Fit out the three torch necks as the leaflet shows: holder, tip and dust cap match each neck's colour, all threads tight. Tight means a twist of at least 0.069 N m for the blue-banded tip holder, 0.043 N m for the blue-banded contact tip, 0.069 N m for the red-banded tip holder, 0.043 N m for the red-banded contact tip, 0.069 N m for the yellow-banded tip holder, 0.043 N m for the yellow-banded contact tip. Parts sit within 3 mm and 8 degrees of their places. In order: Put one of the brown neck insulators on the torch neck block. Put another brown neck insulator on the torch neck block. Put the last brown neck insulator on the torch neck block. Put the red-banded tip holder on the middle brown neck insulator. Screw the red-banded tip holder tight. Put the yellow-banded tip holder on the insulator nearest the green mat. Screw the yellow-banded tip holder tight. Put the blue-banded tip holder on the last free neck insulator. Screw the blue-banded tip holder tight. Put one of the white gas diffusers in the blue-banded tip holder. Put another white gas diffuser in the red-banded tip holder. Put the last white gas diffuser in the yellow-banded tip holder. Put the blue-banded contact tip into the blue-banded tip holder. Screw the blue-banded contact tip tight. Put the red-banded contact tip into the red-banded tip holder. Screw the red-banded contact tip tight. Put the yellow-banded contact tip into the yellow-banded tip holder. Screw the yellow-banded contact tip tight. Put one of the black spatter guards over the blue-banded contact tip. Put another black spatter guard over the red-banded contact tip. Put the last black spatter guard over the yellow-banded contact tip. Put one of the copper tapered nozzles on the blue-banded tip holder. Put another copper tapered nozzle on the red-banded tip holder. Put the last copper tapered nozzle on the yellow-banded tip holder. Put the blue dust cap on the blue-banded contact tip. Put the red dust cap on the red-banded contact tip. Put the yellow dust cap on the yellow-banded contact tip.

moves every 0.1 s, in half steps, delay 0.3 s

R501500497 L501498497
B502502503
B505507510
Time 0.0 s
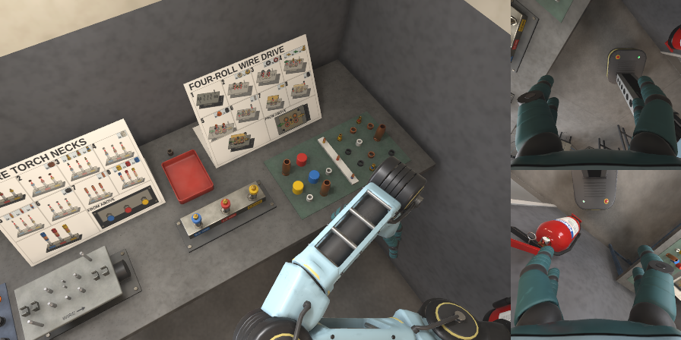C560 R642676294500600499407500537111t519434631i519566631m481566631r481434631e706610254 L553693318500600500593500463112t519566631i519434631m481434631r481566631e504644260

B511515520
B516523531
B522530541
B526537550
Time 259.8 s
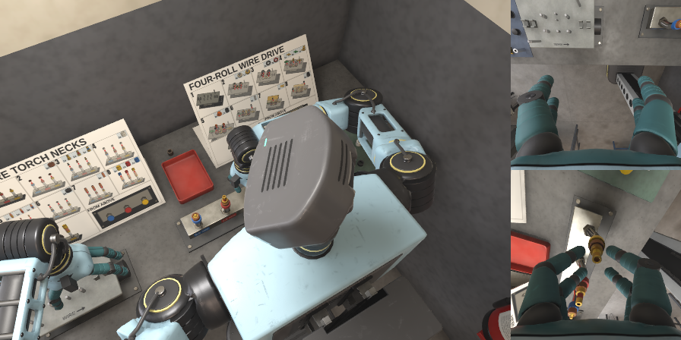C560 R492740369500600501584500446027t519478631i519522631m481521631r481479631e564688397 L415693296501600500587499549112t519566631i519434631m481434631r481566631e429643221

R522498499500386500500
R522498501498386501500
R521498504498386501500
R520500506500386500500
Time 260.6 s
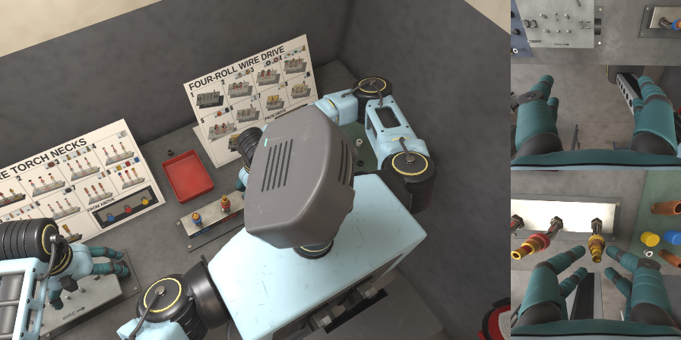C560 R498740369499600500571500571027t519478631i519522631m481521631r481479631e569681399 L415693296501600500587499549112t519566631i519434631m481434631r481566631e429643221

R507498516500386500500
R505500517500386500500
R501500517500386500500
R498500516500386500500
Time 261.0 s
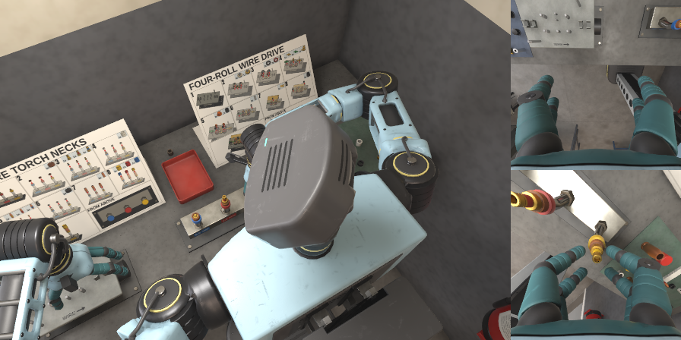C560 R500740372500600500514500599027t519478631i519522631m481521631r481479631e571678400 L415693296501600500587499549112t519566631i519434631m481434631r481566631e429643221

R496500517500386500500
R494500516500386500500
R491498515500384500500
R488498512500384500500
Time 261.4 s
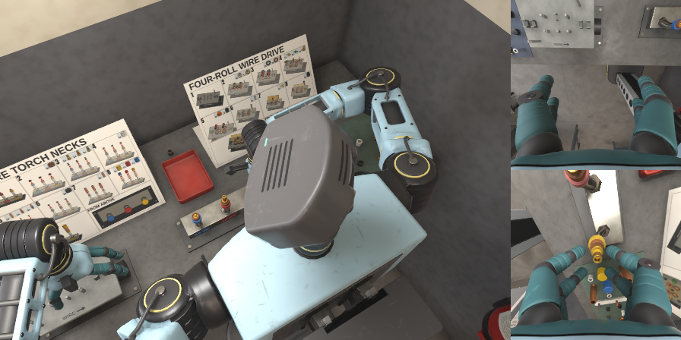C560 R500740374500600500452500588027t519478631i519522631m481521631r481479631e571676400 L415693296501600500587499549112t519566631i519434631m481434631r481566631e429643221

R487500510500388500500
R488500507500404500500
R491500504500424500500
R496498502500452500500
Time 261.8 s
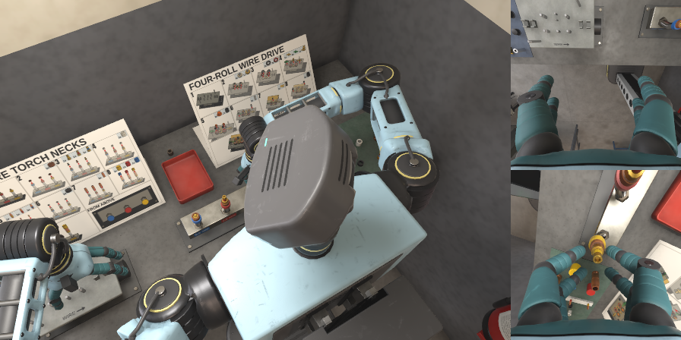C560 R498740377500600499413501549027t519478631i519522631m481521631r481479631e569674401 L415693296501600500587499549112t519566631i519434631m481434631r481566631e429643221

hold
hold
hold
hold
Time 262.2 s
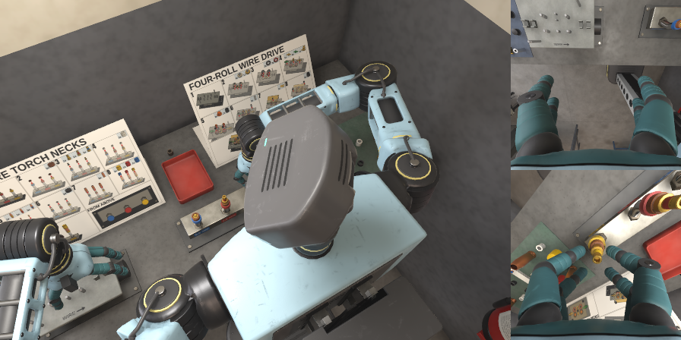C560 R496740377501600499400501509027t519478631i519522631m481521631r481479631e568673401 L415693296501600500587499549112t519566631i519434631m481434631r481566631e429643221

Rt500504501i500496501m500495500r500505500
hold
Rt500504500i500496500r500505500
Rt500506500i500495500m500495500r500505500
Rt500506500i500494500m500495500r500505500
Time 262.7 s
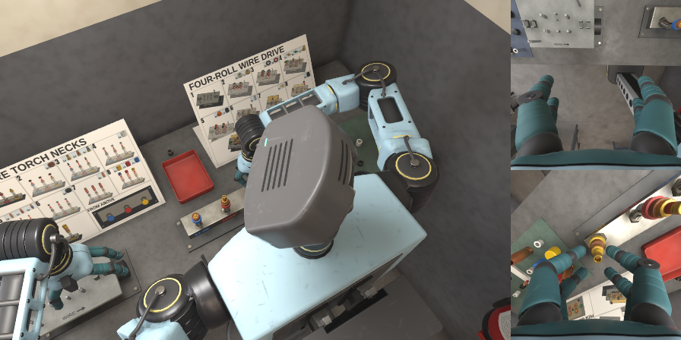C560 R496740377501600500400501508022t519481631i519519631m481518631r481482631e568673401 L415693296501600500587499549112t519566631i519434631m481434631r481566631e429643221

Ri500499500m500495500r500505500
Rt500505500m500495500r500505500
Rt500501500m500495500r500505500
Rm500495500r500505500
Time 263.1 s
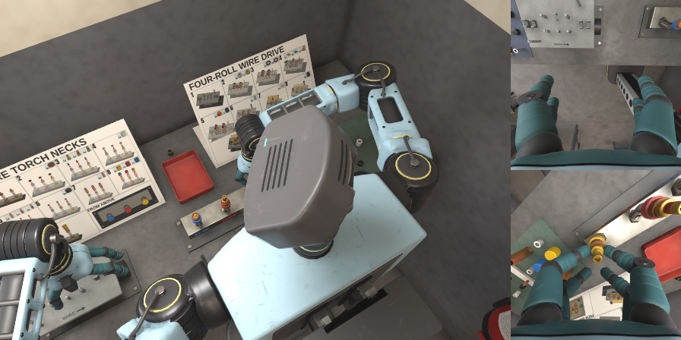C560 R496740377501600500400501509014t519487632i519517632m481513631r481487631e568673401 L415693296501600500587499549112t519566631i519434631m481434631r481566631e429643221

R502500499m500495500r500505500
Rm500495500r500505500
Rt500510496i500486495m500489495r500511495
Rt500518491i500474488m500478486r500523486
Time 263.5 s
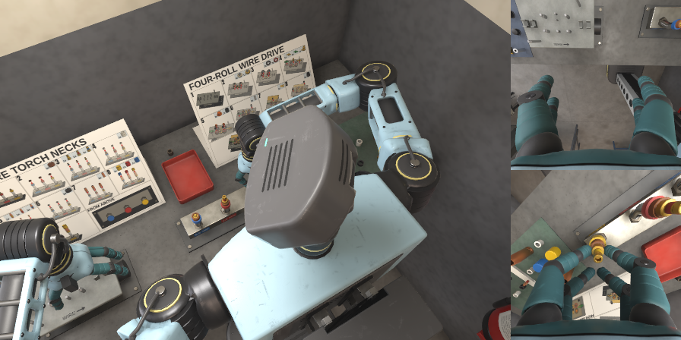C560 R496740377501600500400501509015t519487632i519518632m481507631r481493631e568673401 L415693296501600500587499549112t519566631i519434631m481434631r481566631e429643221

Rt500524487i500465480m500470478r500531477
hold
hold
R504498498500512500500
R507498497500536500500
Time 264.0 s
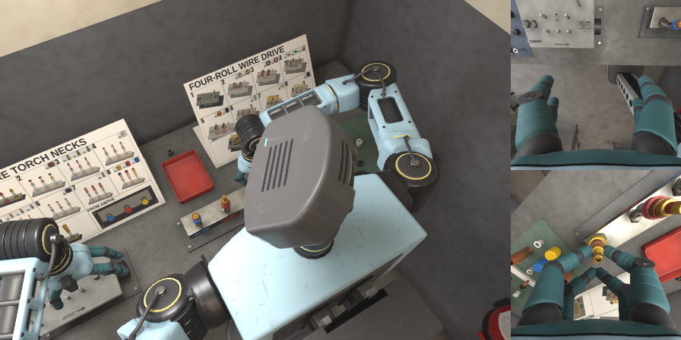C560 R496740377501600500400501509010t519490630i519516631m481505630r481495630e568673401 L415693296501600500587499549112t519566631i519434631m481434631r481566631e429643221

R509498496500560500500
R511500495501574502500e509500500
R512500493501580502500
R512498493500582500500
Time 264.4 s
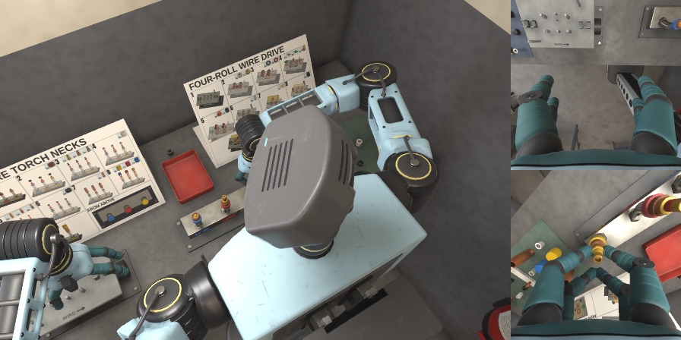C560 R497740377501600500403501523010t519490630i519516631m481505630r481495630e569673401 L415693296501600500587499549112t519566631i519434631m481434631r481566631e429643221

R511498491500582500500
R511498491500582500500
R509500490500582500500
R508500488500582500500
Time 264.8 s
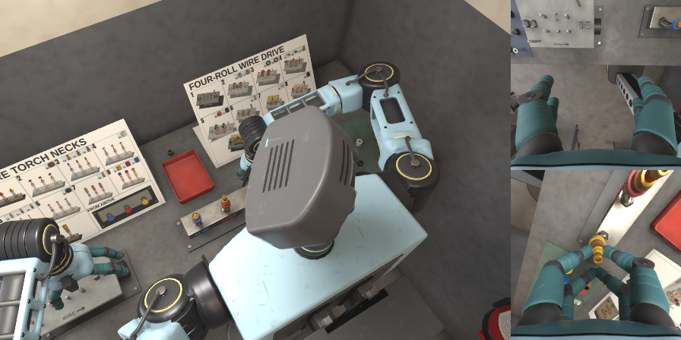C560 R499740376500600500422500563010t519489631i519516631m481505630r481495630e570674401 L415693296501600500587499549112t519566631i519434631m481434631r481566631e429643221

R508500488500582500500
R505500487500582500500
R503500488500582500500
R503500488500582500500
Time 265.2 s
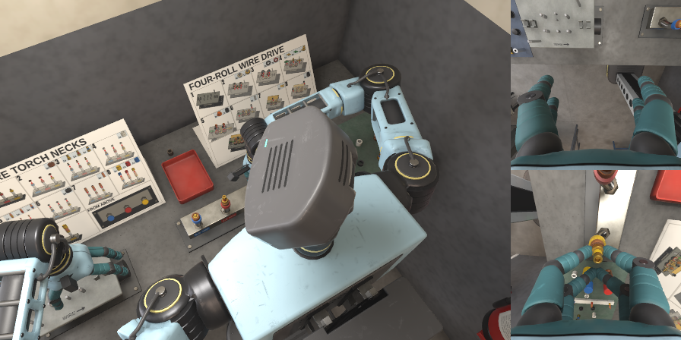C560 R500740374500600500458500591010t519489630i519516631m481505630r481495630e571676401 L415693296501600500587499549112t519566631i519434631m481434631r481566631e429643221

R501500488501582502500
R501500488501580502500
R500498489500580500500
R497498488500582500500
